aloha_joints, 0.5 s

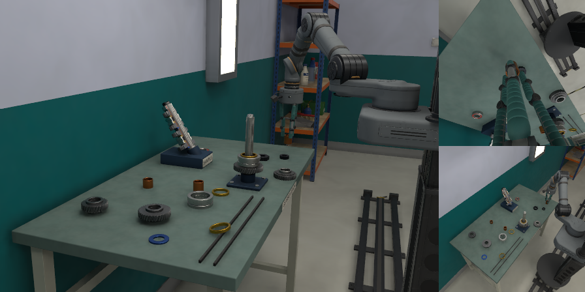R joints 12 43 53 87 -12 46 20, 458 -387 95, 1 -1 -100, -100 -4 -1, 33. Torso joints 806. Base. Camera 114 1466 516, 33 -91 -25, -94 -34 2
[0.214, 0.753, 0.926, 1.521, -0.204, 0.796, 0.351, 0.26, 0.806, 0.000, 0.000, 0.000]

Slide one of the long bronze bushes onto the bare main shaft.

[0.009, 0.825, 0.628, 1.797, -0.220, 0.834, 0.476, 0.18, 0.806, 0.000, 0.000, 0.000]
